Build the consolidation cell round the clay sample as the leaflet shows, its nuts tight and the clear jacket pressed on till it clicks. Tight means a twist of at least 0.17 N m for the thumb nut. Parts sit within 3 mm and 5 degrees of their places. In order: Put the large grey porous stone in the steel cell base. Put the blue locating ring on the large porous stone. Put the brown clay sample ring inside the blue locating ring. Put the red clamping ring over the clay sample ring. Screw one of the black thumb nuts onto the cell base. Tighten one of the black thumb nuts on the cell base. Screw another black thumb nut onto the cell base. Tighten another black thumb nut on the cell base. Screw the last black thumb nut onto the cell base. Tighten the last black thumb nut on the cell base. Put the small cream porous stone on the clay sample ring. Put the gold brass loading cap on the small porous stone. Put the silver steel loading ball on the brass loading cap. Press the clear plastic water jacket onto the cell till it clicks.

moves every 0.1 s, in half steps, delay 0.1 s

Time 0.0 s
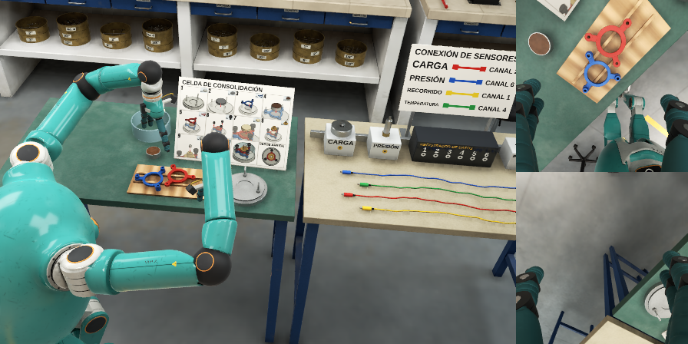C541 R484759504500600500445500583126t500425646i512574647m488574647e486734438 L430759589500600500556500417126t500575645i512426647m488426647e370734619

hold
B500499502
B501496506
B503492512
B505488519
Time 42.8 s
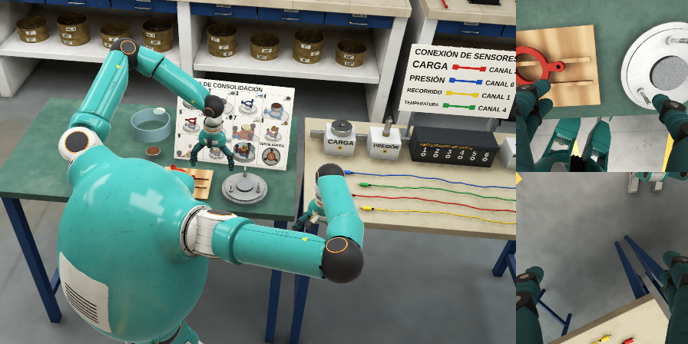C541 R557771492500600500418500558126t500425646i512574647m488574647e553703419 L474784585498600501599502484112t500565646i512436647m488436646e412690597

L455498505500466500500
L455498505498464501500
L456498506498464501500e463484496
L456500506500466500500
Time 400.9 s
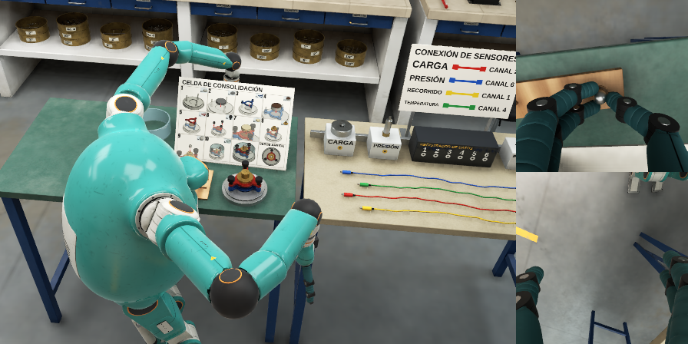C541 R539771460500600500457500590126t500425646i512574647m488574647e500703397 L486804690498600500597502477006t500513646i512488647m488491647e431717649

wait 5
L500504500
hold
hold
hold
L498496501
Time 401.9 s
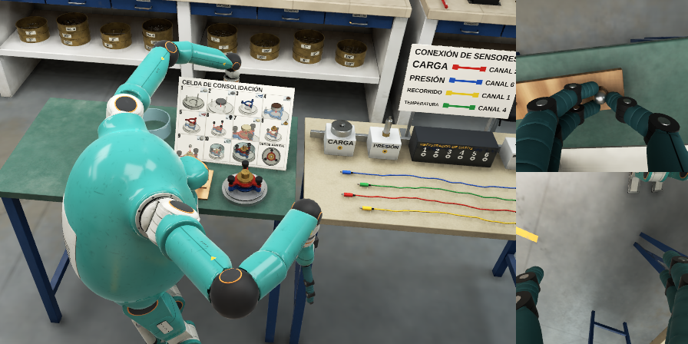C541 R539771460500600500457500590126t500425646i512574647m488574647e500703397 L486805690498600500597502477006t500513646i512488647m488491647e431718649

L498490501
L500484500
L500478500i500506498
L500470500
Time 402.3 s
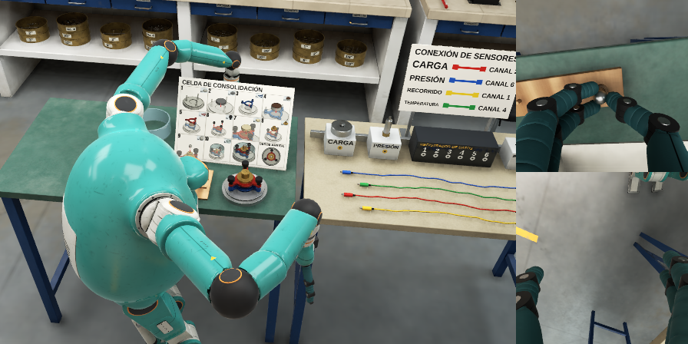C541 R539771460500600500457500590126t500425646i512574647m488574647e500703397 L486802690498600500597502477006t500513646i512488647m488491647e431717649

L500462500
L500454500
L500448500
L500442500
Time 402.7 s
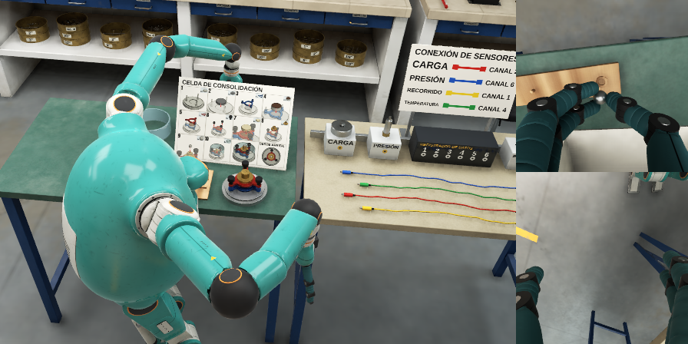C541 R539771460500600500457500590126t500425646i512574647m488574647e500703397 L486793690498600500597502477006t500513646i512488647m488491647e429713648

L501436497
L499434496
L498434497
L498436497
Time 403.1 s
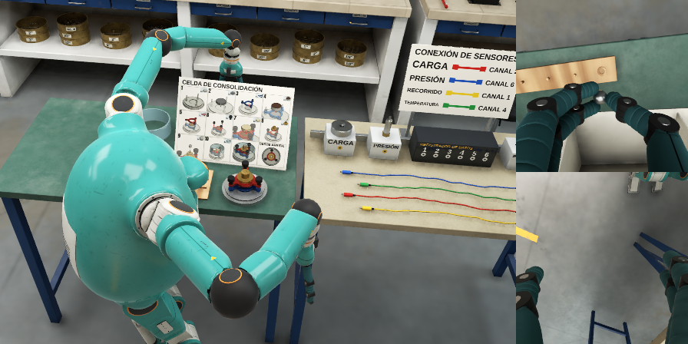C541 R539771460500600500457500590126t500425646i512574647m488574647e500703397 L486779689498600500597502477006t500513646i512488647m488491647e426707648

L499434496
L500434493
L499434491e496470491
L500434490500498500500
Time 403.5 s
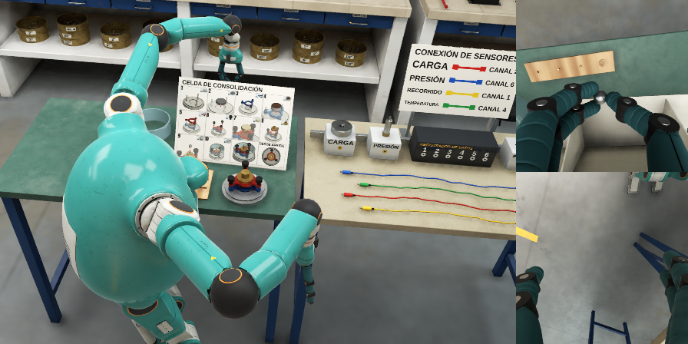C541 R539771460500600500457500590126t500425646i512574647m488574647e500703397 L486765688499600500597502477006t500513646i512488647m488491647e424702647

L501434487
L500436483
L501438480
L502440474
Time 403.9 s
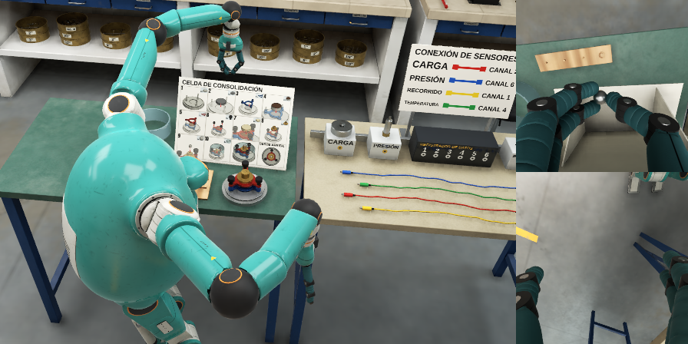C541 R539771460500600500457500590126t500425646i512574647m488574647e500703397 L486750685499600500598501478006t500513646i512488647m488491647e423696645

L501442470500498500500
L501446463
L501450456
L502460447
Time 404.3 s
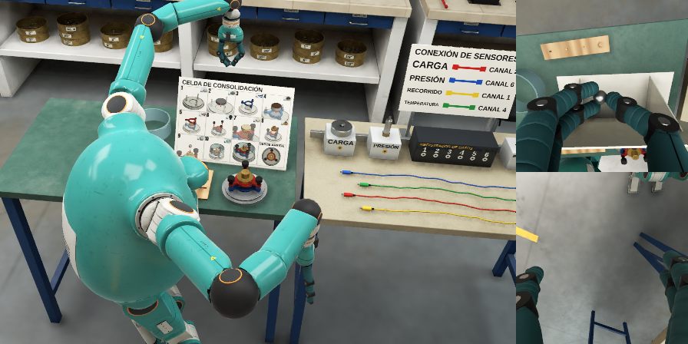C541 R539771460500600500457500590126t500425646i512574647m488574647e500703397 L486738677499600501598501479006t500513646i512488647m488491647e421692643

L505470441498498501500
L508478438e490482492
L510482437
L510488437500498500500
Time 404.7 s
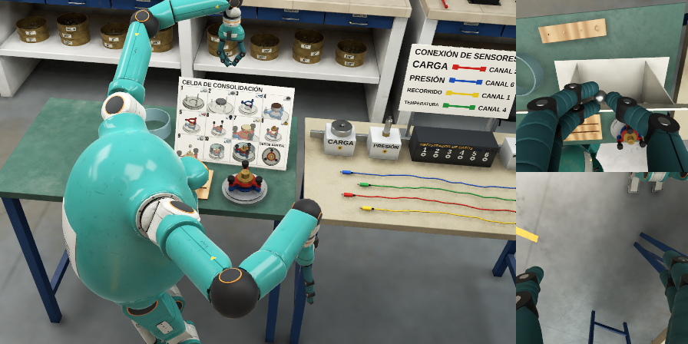C541 R539771460499600500457500590126t500425646i512574647m488574647e500703397 L487732665498600500598502480006t500513646i512488647m488491647e418688642

L510486437
L512494436
L512498436m500501500
R500502500 L513504435498498501500
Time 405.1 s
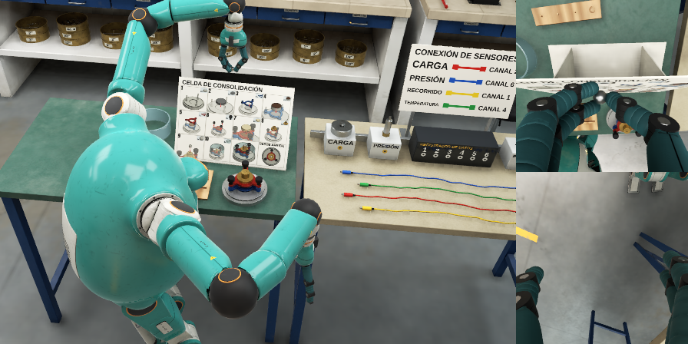C541 R539771460500600500457500590126t500425646i512574647m488574647e500703397 L490730651499600501598501481006t500513646i512488647m488491647e417686641

L513508435e509488492
L513510435
L512510433
L512524436
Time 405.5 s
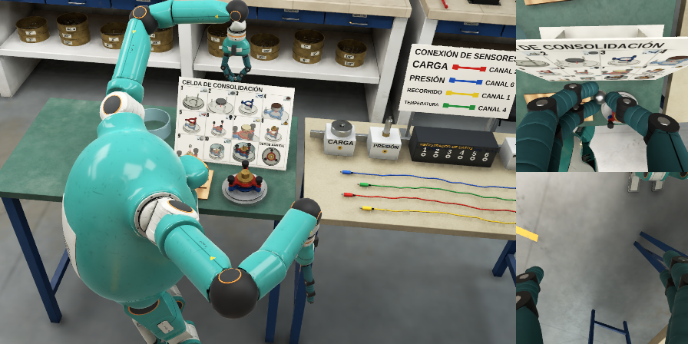C541 R539771460500600500457500590126t500425646i512574647m488574647e500703396 L492731636499600501598502482006t500513646i512488647m488490647e419683639

L513518438500498500500
L513516438
L512518436e518488490
L511522439
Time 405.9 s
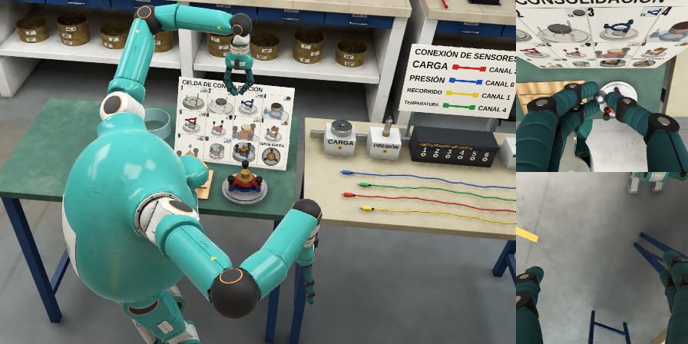C541 R539771460500600500457500590126t500425646i512574647m488574647e500703397 L495735622498600501598502483006t500512646i512488647m488490647e423683638

L511524442
L514526442499498498500
L514532442
L512534443
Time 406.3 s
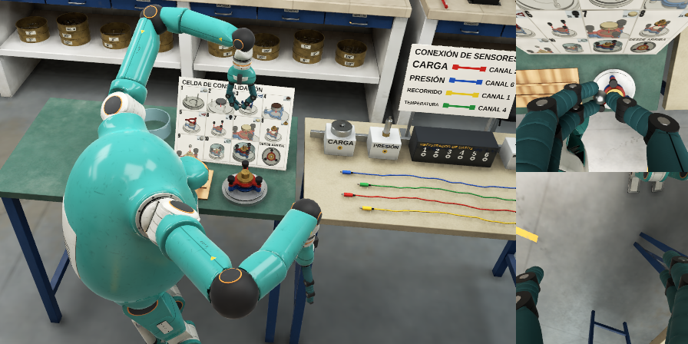C541 R539771460500600500457500590126t500425646i512574647m488574647e500703397 L498741609498600501599502484006t500512646i512488647m488490647e428681636

L510536447e531494486
L511540449
L510542452
L510546452
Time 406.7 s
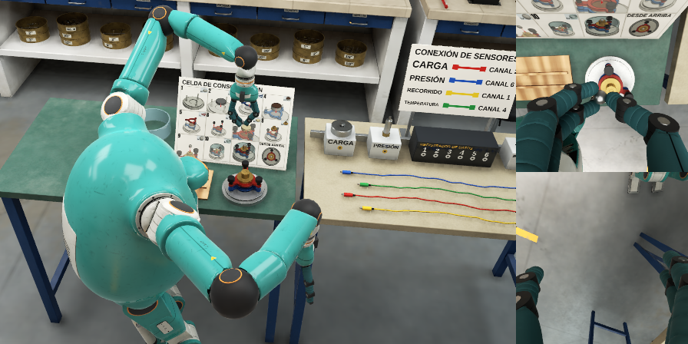C541 R539771460500600500457500590126t500425646i512574647m488574647e500703397 L500750597498600501599502484006t500512646i512488647m488490647e435680633

L510548454
L510550459
L508554463
L506558467e537510484
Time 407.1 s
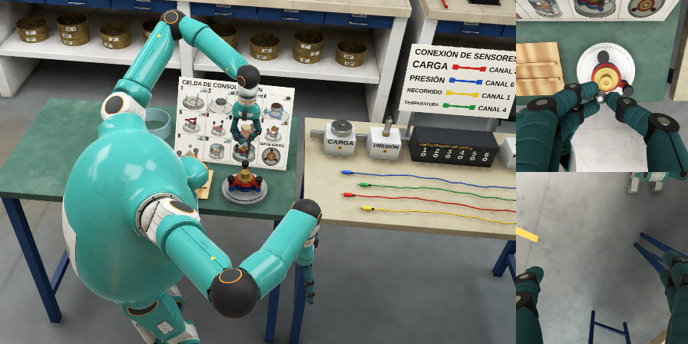C541 R539771460500600500457500590126t500425646i512574647m488574647e500703397 L502760588498600501599502484006t500512646i512488647m488490647e444682630

L505558472
L504554481
L502554489
L502546496
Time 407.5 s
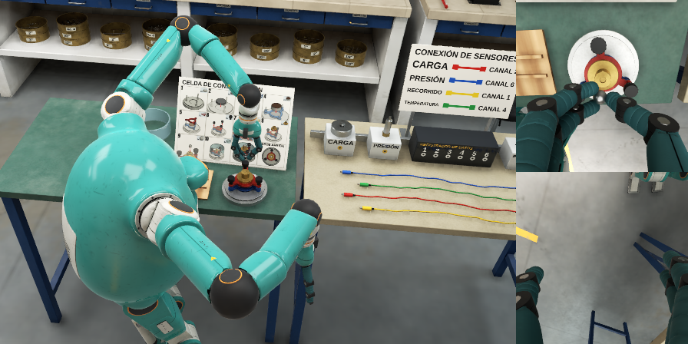C541 R539771460500600500457500590126t500425646i512574647m488574647e500703397 L503773582498600500599502484006t500512646i512488647m488490647e452685627

L502540499
L502532499
L500526500
L501518502
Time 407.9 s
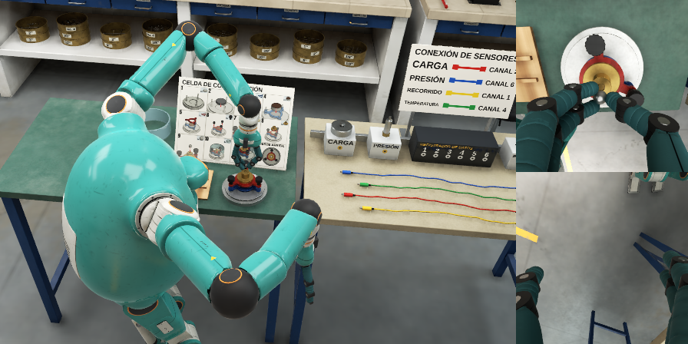C541 R539771460500600500457500590126t500425646i512574647m488574647e500703397 L504781582498600500599502483006t500512646i512488647m488490647e456689627

L501512502
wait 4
L500500500
L499502498
L499506498
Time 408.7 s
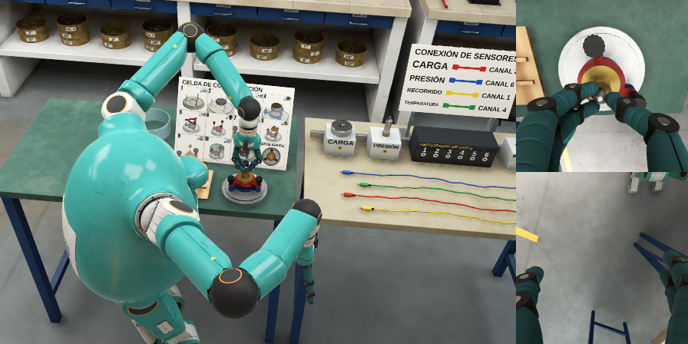C541 R539771460500600500457500590126t500425646i512574647m488574647e500703397 L504783582498600500599502484006t500512646i512488647m488490647e456690627

hold
L500504500
L500504500
hold
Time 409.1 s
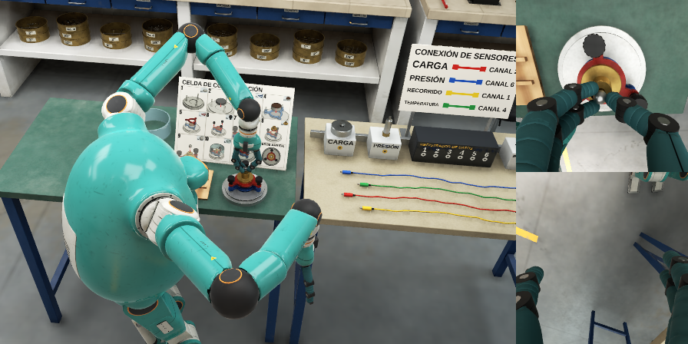C541 R539771460500600500457500590126t500425646i512574647m488574647e500703397 L504784582498600500599502484006t500512646i512488647m488490647e457691627

L500502500
hold
L500502500
L500502500
L500504500i500507497m500502499
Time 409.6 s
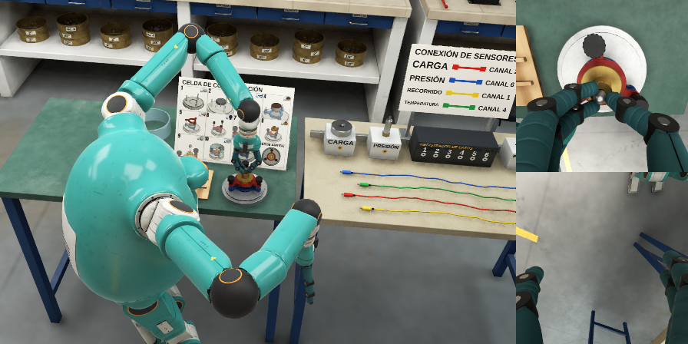C541 R539771460500600500457500590126t500425646i512574647m488574647e500703397 L504785582498600500599502484006t500512646i512488647m488490647e457691627

hold
L500498500
hold
hold
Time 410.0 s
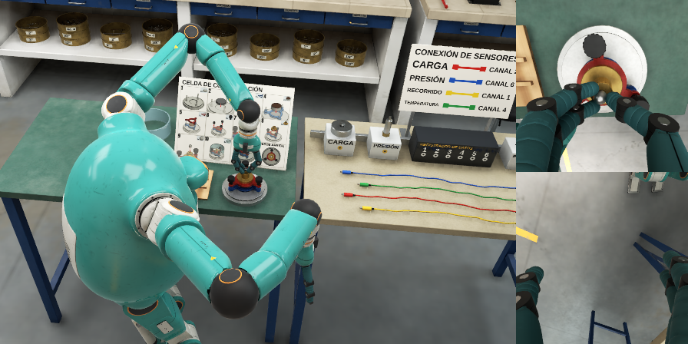C541 R539771460500600500457500590126t500425646i512574647m488574647e500703397 L504785582498600500599502484006t500512646i512489647m488491647e457691627

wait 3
L500498500t500496498i500505498
Lt500499500i500502500m500501500
L500498500t500501500i500499500m500499500
Lt500502500i500498500m500497500
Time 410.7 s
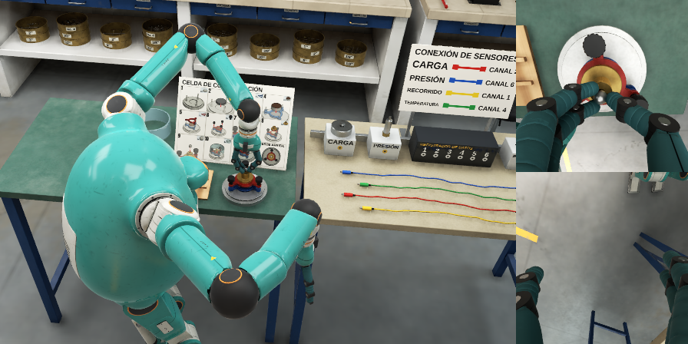C541 R539771460500600500457500590126t500425646i512574647m488574647e500703397 L504785582498600500599502484007t500513646i512488647m488491647e457691627

Lt500503500i500497500m500496500
hold
Li500498500m500497500
Li500500499
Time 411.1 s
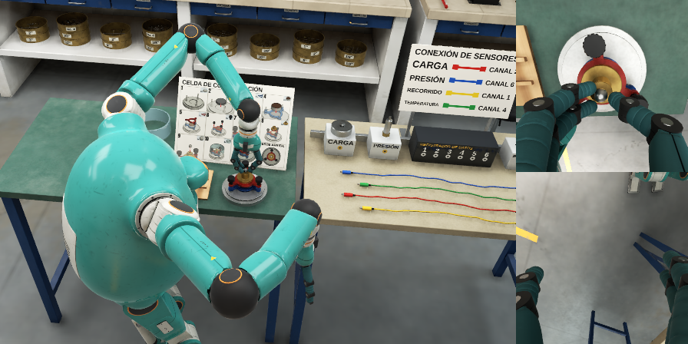C541 R539771460500600500457500590126t500425646i512574647m488574647e500703397 L504785582498600500599502484013t500516646i512485648m488487647e457691627

Lt500499499
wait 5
L500492500t500509500i500492500m500491500
L500484500t500517500i500483500m500483500
L500474500t500524500i500476500m500476500
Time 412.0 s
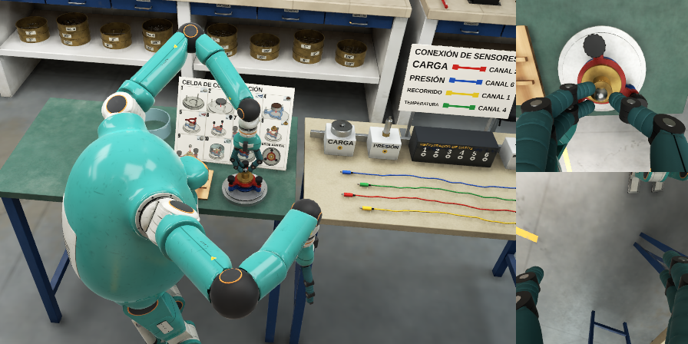C541 R539771460500600500457500590126t500425646i512574647m488574647e500703397 L504783582499600500599501484019t500519645i512483647m488483647e457691627

L500464500t500527500i500472500m500472500
L498452501t500526500i500473500m500473499
L496442505
L489432512m500490499
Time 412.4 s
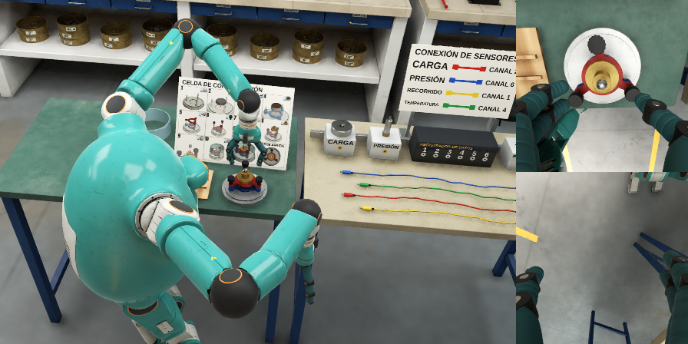C541 R539771460500600500457500590126t500425646i512574647m488574647e500703397 L503775582499600500599501484080t500549646i512452647m488452647e454687628

L482426520
L476426529
L473430535500498500500e443474513
L468436542
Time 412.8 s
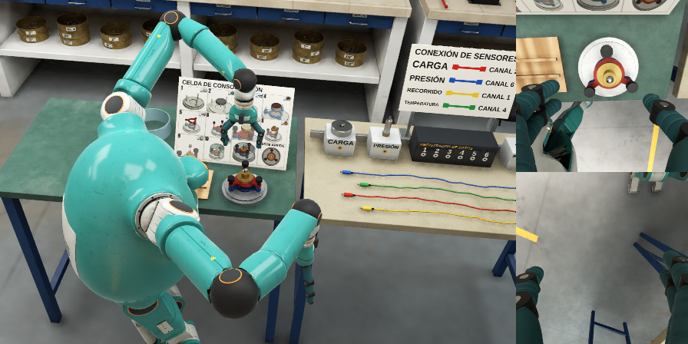C541 R539771460500600500457500590126t500425646i512574647m488574647e500703397 L499759587499600500599501484092t500555646i512446647m488446646e444682631

L462440543
L457444547
L452452550501498502500
L450460554
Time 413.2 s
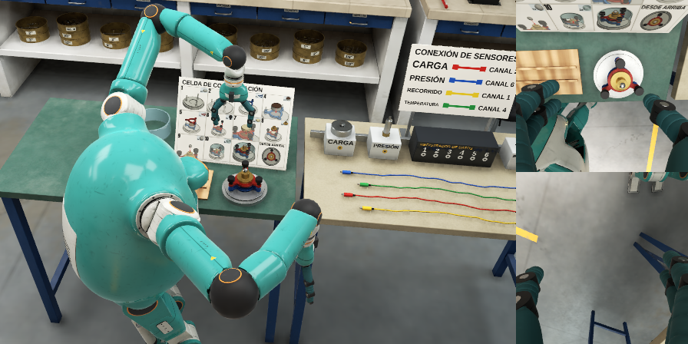C541 R539771460500600500457500590126t500425646i512574647m488574647e500703397 L491746597499600500599501485092t500555646i512446647m488446646e429680635

L449464557
L447470556e428514516
L444474556501498502500
L441476555
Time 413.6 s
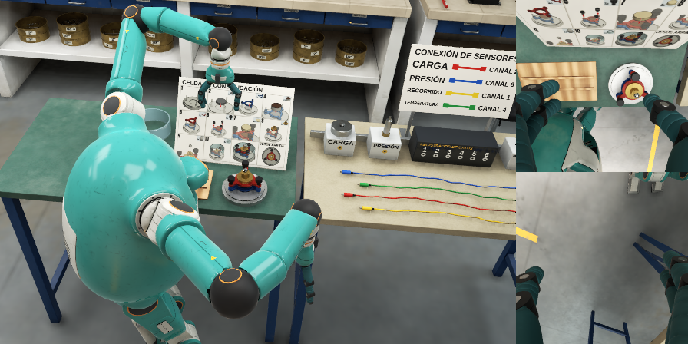C541 R539771460500600500457500590126t500425646i512574647m488574647e500703397 L479738609499600500599501486092t500555646i512446647m488446646e413683639

L438482555
L437482553500498500500
L434484553
L433486551
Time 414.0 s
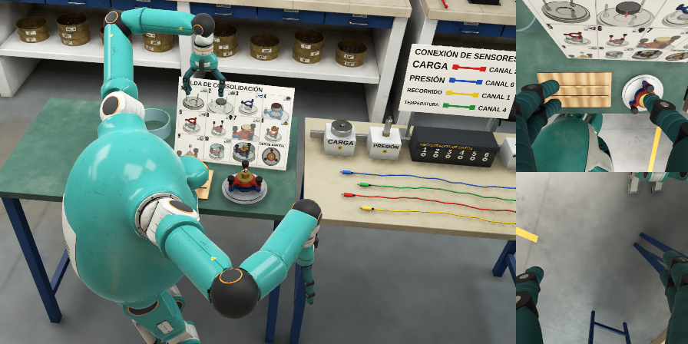C541 R539771460500600500457500590126t500425646i512574647m488574647e500703397 L465734621499600500599501487092t500555646i512446647m488446646e397689642

L432488549501498502500
L432492549
L432494549
L432498549500498500500
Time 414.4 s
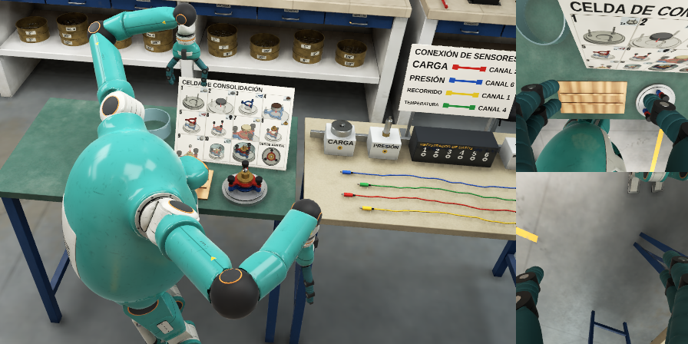C541 R539771460500600500457500590126t500425646i512574647m488574647e500703397 L450732632499600500599501488092t500555646i512446647m488446646e383699641

L434502548e452546490
L440506544e455534485
L446510537501498502500e455518477
L443512537e451510471
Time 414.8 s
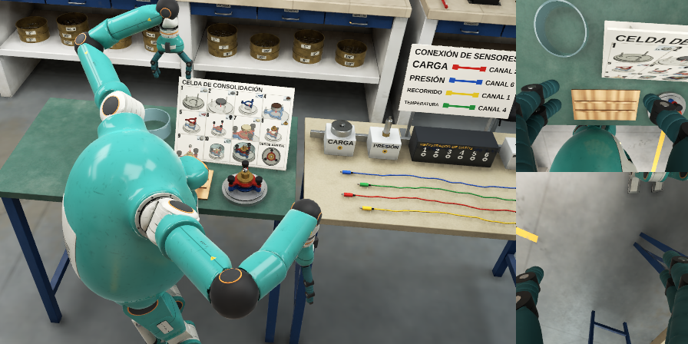C541 R539771460500600500457500590126t500425646i512574647m488574647e500703397 L436732642499600500599500489092t500555646i512446647m488446646e371708638

L437514539
L432518542e447510461
L433526544e448500456
L440534544500498500500e453494457
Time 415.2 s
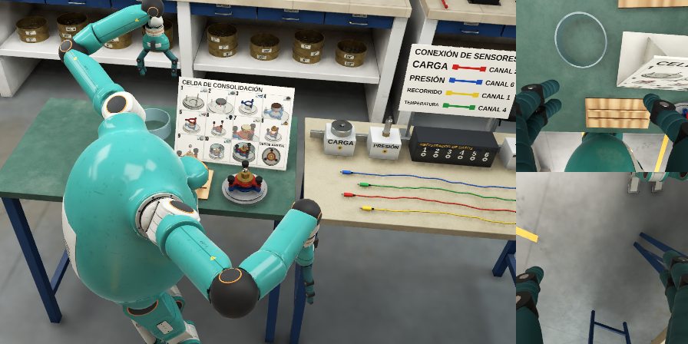C541 R539771460500600500457500590126t500425646i512574647m488574647e500703397 L422736651499600500599501490092t500555646i512446647m488446646e360710631

L450544540e462488458
L459558536
L469572529
L478578520503500501500
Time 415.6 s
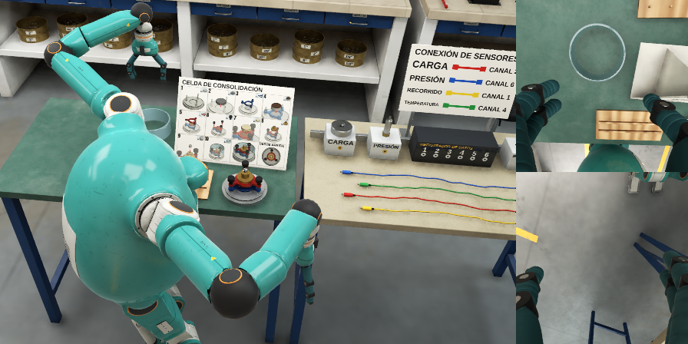C541 R539771460499600500457500590126t500425646i512574647m488574647e500703397 L412747660499600499600501491092t500555646i512446647m488446646e352709623

L482582512
L490582507
L497582502
L501578502e497506499
